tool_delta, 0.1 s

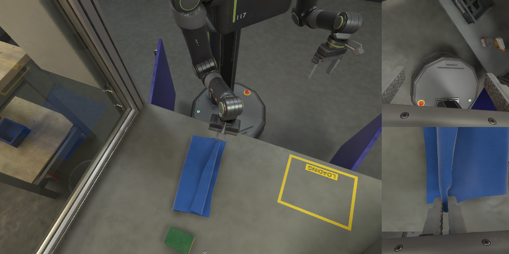R 39 895 411, -17 98 -9, -96 -15 22, 7. L 459 813 649, -17 95 -27, -89 -27 -38, 110. Camera 1666, -8 88 46, 100 9 0

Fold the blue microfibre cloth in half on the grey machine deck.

R499499503498499501499 L500500500500500500500
